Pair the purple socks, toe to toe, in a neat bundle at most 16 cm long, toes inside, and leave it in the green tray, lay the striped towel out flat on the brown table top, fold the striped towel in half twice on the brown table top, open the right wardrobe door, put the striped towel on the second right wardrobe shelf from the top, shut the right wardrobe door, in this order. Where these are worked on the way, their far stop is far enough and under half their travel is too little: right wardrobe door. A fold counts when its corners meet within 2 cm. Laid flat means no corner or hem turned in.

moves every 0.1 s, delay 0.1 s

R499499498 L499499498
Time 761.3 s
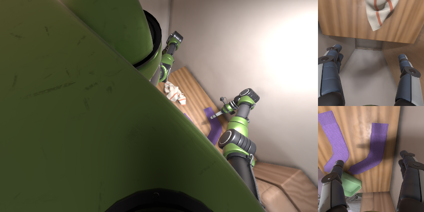C572 R609706302500600500587500550126t500425646i512574647m488574647e574624245 L510706412500600500413500450126t500575645i512426647m488426647e497634341 E560571

E491498
E467495
E433489
L500498499 E400484
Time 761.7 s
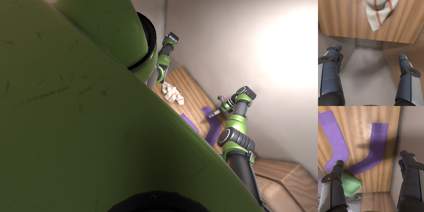C571 R604706310500600500583500556126t500425646i512574647m488574647e573624250 L497706413500600500417500444126t500575645i512426647m488426647e489634340 E556571

E376480
E367479
E373479
E394483
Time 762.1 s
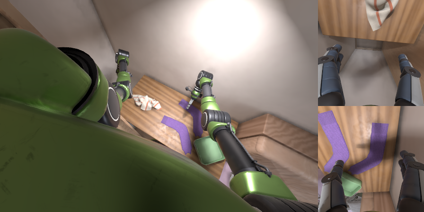C566 R553708352500600500545500589126t500425646i512574647m488574647e555625285 L410707390500600500455500411126t500575645i512426647m488426647e438635323 E527566

E428488
hold
L501499498
hold
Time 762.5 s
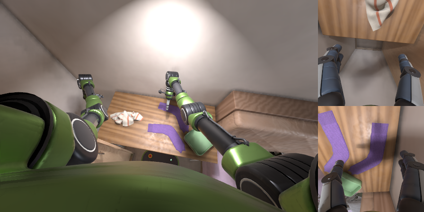C563 R514709363500600500516500599126t500425646i512574647m488574647e536626300 L366708356500600500484500401126t500575645i512426647m488426647e413636300 E509563

hold
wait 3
E508496
E528483
E558465
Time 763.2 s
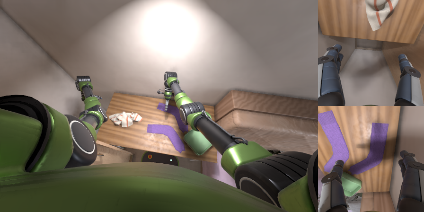C563 R513709363500600500516500599126t500425646i512574647m488574647e536627300 L365709355500600500484500401126t500575645i512426647m488426647e413636300 E509563

E591446
E620429
E642416
E654409
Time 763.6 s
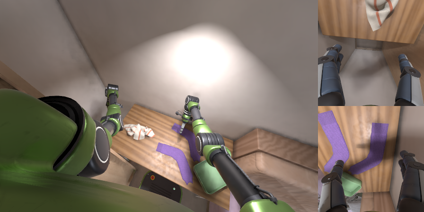C552 R554713347500600500546500589126t500425646i512574647m488574647e555630280 L411712387500600500454500411126t500575645i512426647m488426647e439640320 E527552

E655408
E646413
E627425
E600441
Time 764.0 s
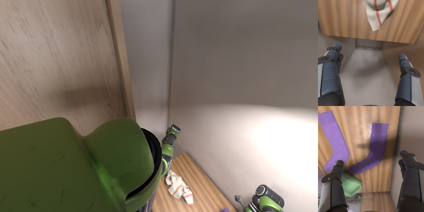C530 R614722284500600500591500542126t500425646i512574647m488574647e575639230 L525721402500600500409500458126t500575645i512426647m488426647e506649332 E565530

E566461
hold
hold
hold
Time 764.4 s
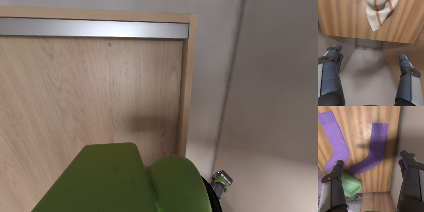C518 R627727238500600500600500508126t500425646i512574647m488574647e571645202 L585727380500600500400500492126t500575645i512426647m488426647e542654321 E585518

hold
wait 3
E492505
E473516
E444532
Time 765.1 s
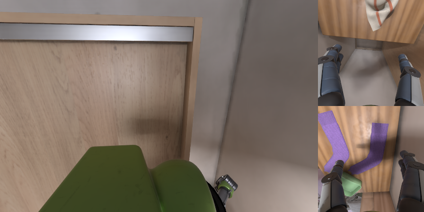C518 R627727237500600500600500507126t500425646i512574647m488574647e571645201 L586727379500600500400500493126t500575645i512426647m488426647e543654321 E586517

E412550
E383566
E360579
E345588
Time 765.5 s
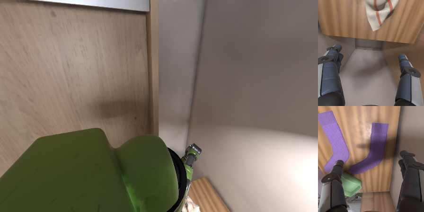C528 R617722277500600500593500537126t500425646i512574647m488574647e575640225 L534722400500600500407500463126t500575645i512426647m488426647e511650331 E568528

E339591
E342590
E355582
E376571
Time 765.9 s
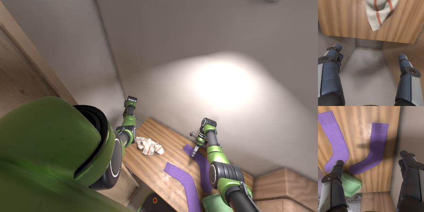C550 R558713345500600500549500587126t500425646i512574647m488574647e557631278 L417713389500600500451500413126t500575645i512426647m488426647e442641321 E529549

E404555
E437536
hold
hold
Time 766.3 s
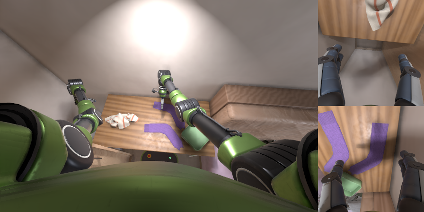C565 R499708365500600500505500600126t500425646i512574647m488574647e528626304 L353708341500600500495500400126t500575645i512426647m488426647e406636291 E503564

hold
hold
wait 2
Rt500501500i500499500m500499500 L502499500t500499500i500501500m500501500
R504500499501503499500 L505500503502499501500
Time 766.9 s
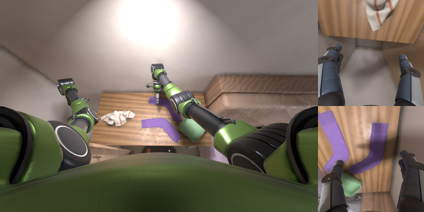C566 R492708365500600500500500600126t500425646i512574647m488574647e525625306 L348708334500600500500500400126t500575645i512426647m488426647e403635287 E500566

R508503500503506498500t500502500 L508501508503497502500t500498500i500501500m500501500
R513506502505510496500t500504502i500497501m500497501 L514503514505495504500t500495502i500504501m500504501
R518508502507514495500t500503500i500497500m500497500 L519504520507494505500t500497500i500503500m500503500
R522510502508517493500t500505501i500496501m500496501 L525505524509493506500t500495501i500504501m500504501
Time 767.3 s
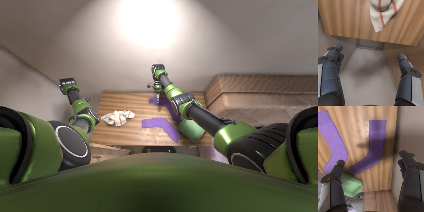C566 R495709366503600503507497600126t500428646i512572647m488572647e526627305 L350708337498600503503503400126t500572646i512429647m488429647e404636287 E500566

R525510502509520493500t500511503i500492503m500492503 L528506527510491506500t500488503i500509503m500509503
R526510501510521492500t500501499i500499499m500499499 L531506530510490506500t500498500i500501500m500501500
R526508499510522492500t500504501i500496501m500496501 L532507531510489505500t500495501i500504501m500504501
R526508499509523493500t500496498i500503498m500503498 L533505531510489504500t500504497i500498498m500498498
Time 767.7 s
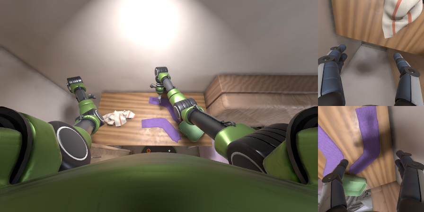C566 R502712367512599511526486595114t500435648i512566648m488566648e529633300 L358711346490599512512514402113t500565648i512434648m488434648e409638286 E500566

R526508498509523493500t500501498i500499498m500499498 L534504529510489504500t500500498i500501498m500501498
R526507498509524494500t500500498 L535502528510488503500t500500498
R525507497509524494500t500502499i500497499m500497499 L537502526510488503500t500497499i500503499m500503499
R524505497508524495500t500504500i500496500m500496500 L538502526510487502500t500496500i500504500m500504500
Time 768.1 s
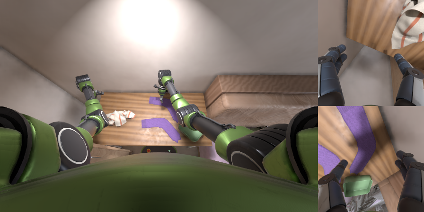C566 R510715367523596515548475584113t500435646i512565646m488565646e533638294 L368712356484596521523524406112t500565646i512435647m488435647e415640286 E500566

R524504496508524496500t500507501i500495501m500495501 L539502525509487501500t500495500i500505500m500505500
R523503494508524496500t500503500i500496500m500496500 L540502524509487500500t500495500i500505500m500505500
R522503492508524496500t500503501i500497501m500497501 L540500523508487499500t500495500i500505500m500505500
R521502490507524497500t500511501i500490501m500490501 L542500521507486499500t500496500i500505500m500505500
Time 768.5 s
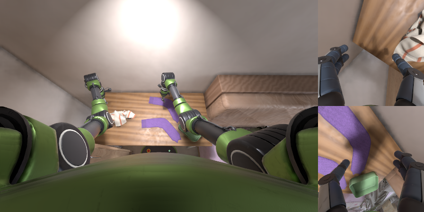C566 R517716366532593516566466567103t500440646i512560647m488560647e536642288 L379713364479594527536534413101t500559645i512441647m488441647e420642286 E500566

R521502488507525498500t500503500i500496500m500496500 L543499519507486498500t500494501i500504501m500504501
R521501487507525499500t500501499 L544499517506485497500t500497500i500503500m500503500
R521500486507525499500t500499499i500500499m500500499 L544498515506485497500t500495500i500504500m500504500
R519500484506525499500t500510500i500493500m500493500 L544497514505486496500t500488500i500510500m500510500
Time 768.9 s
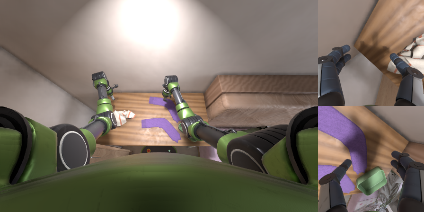C566 R524717363538591514580460544094t500444646i512555647m488555647e540646281 L392713371476592530549539422092t500554646i512445647m488445647e425643286 E500566

R518500483506525500500t500503500i500496500m500496500 L545496513504486495500t500496500i500504500m500504500
R516500483506525501500t500503500i500496500m500496500 L546495512504486495500i500501500m500501500
R515500483506525501500t500504500i500496500m500496500 L547494510503486494500t500494500i500505500m500505500
R514499483506525502500t500502500i500498500m500498500 L547495508502486494500t500499500i500503500m500503500
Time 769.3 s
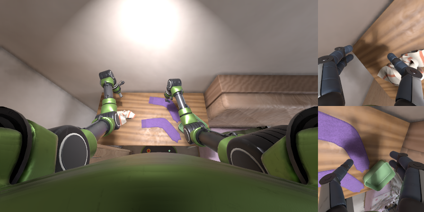C566 R529717358541591509589458518084t500449646i512550647m488550647e543649274 L406712376475592531562539433081t500548646i512450647m488450647e429644287 E500566

R513499483506525502500t500504500i500496500m500496500 L547496505501486494500t500496500i500504500m500504500
R511498483506525503500t500513499i500489500m500489500 L546497504501486494500t500488498i500510499m500510499
R510498482506524504500t500503500i500496500m500496500 L546498504500486493500t500498500i500505500m500505500
R508497481505524505500t500502500i500498500m500498500 L545497504499487493500t500495500i500505500m500505500
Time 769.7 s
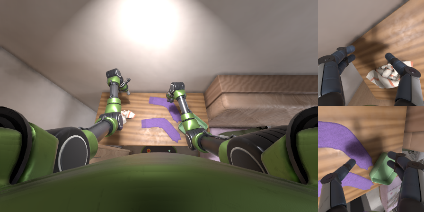C566 R533717353540591503591460491068t500458646i512543647m488543647e545652266 L420711378476593528574536444064t500539645i512458646m488458646e433644286 E500566

R508496481505524506500t500499500i500499500m500499500 L545496503499487492500t500502500
R507494481505525506500 L546494501498487492500t500501500
R507493481505525506500t500503500i500496500m500496500 L546493499497488492500t500499500
R505492481505524507500t500506499i500496499m500496499 L547493498497488492500t500495500i500503500m500503500
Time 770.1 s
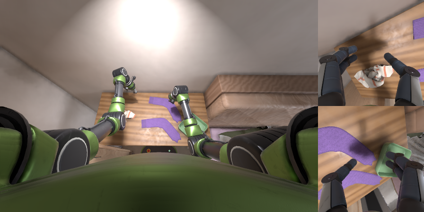C566 R535716347535594498588467465067t500458646i512542647m488542647e547654258 L434710379480595523584529455062t500540645i512460647m488460647e436644287 E500566

R504491482505524507500t500503500i500497500m500497500 L547493498496489492500t500497500
R502490483505523508500t500505499i500496499m500496499 L546493497496489492500t500495500i500504500m500504500
R502489483506524509500t500511498i500491499m500491499 L544492496495489492500t500489498i500510499m500510499
R501488484506523509500t500502500i500498500m500498500 L543492494495489492500t500498500i500502500m500502500
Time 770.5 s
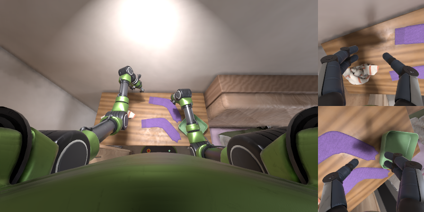C566 R536713342526596495578476442058t500463645i512538646m488537646e549655250 L449708378485597517591520464055t500535645i512463647m488463647e440643288 E500566

R500487485506523510500t500508499i500493500m500493500 L542491492494489492500t500493499i500506499m500506499
R499487486505523511500t500498501i500499501m500499501 L543491490493490492500t500503501i500500501m500500501
R498486487505522511500t500501500i500497500m500497500 L543491489493491492500t500501500
R498486487505521511500t500502500i500498500m500498500 L542491489493491493500t500502501i500501501m500501501
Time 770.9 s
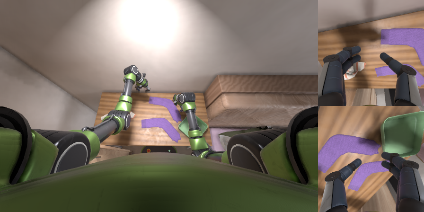C566 R536709338514599496562488423046t500468645i512532646m488532646e551655241 L462706376492599509596510474045t500530645i512468647m488468647e443643289 E500566

R498486488505519510500t500499500i500499500m500499500 L539491489494492493500i500501500m500501500
R498488489504516509500t500503500i500497500m500497500 L532492491495493494500t500496499i500503499m500503499
R499490492503512507500t500499500i500500501m500500501 L524494492496495496500t500499500i500501500m500501500
R499493495t500504500i500497500m500497500 L515496494497497497500i500501500m500501500
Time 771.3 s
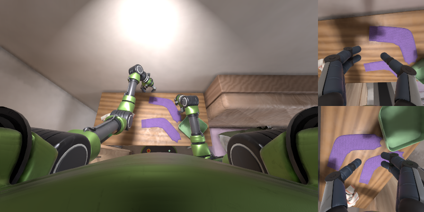C566 R535705335503600499546498411043t500469645i512530646m488530646e551654234 L474703373498600502598502482043t500530645i512470647m488470647e446643289 E500566

R499496497501504502500t500499501i500501500m500501500
Ri500500499m500500499
Ri500501500m500501500 L501499499
R500499499
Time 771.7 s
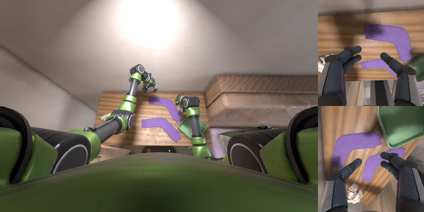C566 R534704334500600500542500409044t500469646i512530646m488530646e552654232 L477703372500600500599500484044t500531645i512470647m488470647e447643289 E500566

hold
hold
hold
hold
R500499498 L499499498
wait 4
R500501499 L500501499
R500506499e500507501 L500506499e500506501
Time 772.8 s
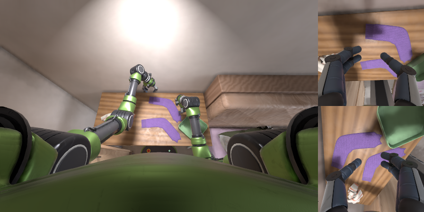C566 R535704334500600500542500409044t500469646i512530647m488530647e552654232 L477703372500600500599500484044t500531645i512470647m488470647e447643289 E500566

R500514499e500515501 L500514499e500515501
R500523499e500523501 L500523499e500523501
R499531499e500527501 L500530499e500527501
R499533499e500529501 L500532499e500528501
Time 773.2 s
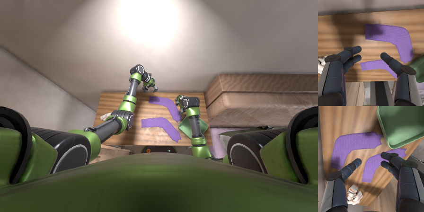C566 R535704334500600500542500409044t500469646i512530647m488530647e552654232 L477703372500600500599500484044t500531645i512470647m488470647e447643289 E500566

R499533499e500529501 L500532499e500529501
R500530499e500529501 L500530499e500529501
R500529499e500529501 L500529499e500529501
R500528499e500529501 L500528499e500529501
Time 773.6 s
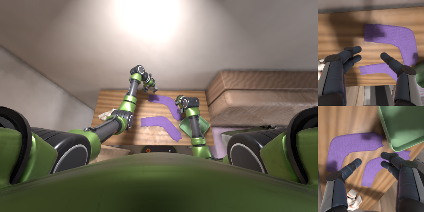C566 R534706334500600500542500409044t500469646i512530647m488530647e552654231 L477704372500600500599500484044t500531645i512470647m488470647e447643289 E500566

R500528499e500529501 L500528499e500529501
R500529499e500529501 L500529499e500529501
R500528499e500529501 L500528499e500529501
R500525499e500529501 L500524499e500529500
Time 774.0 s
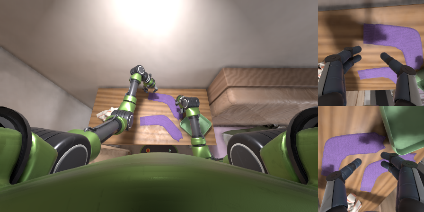C566 R534706334500600500542500409044t500469646i512530647m488530647e552654231 L477704372500600500599500484044t500531645i512470647m488470647e447643289 E500566

R500517499e500525502 L500517499e500525500
hold
hold
hold
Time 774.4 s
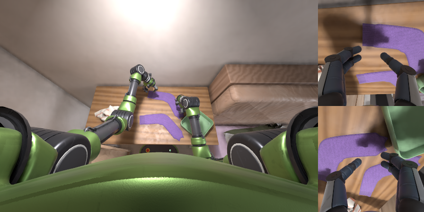C566 R535704333500600500542500409044t500469646i512530647m488530647e552654231 L477703372500600500599500484044t500531645i512470647m488470647e447643289 E500566

hold
R500506499 L499506501
R500513500 L499514502
R500523500 L500525505
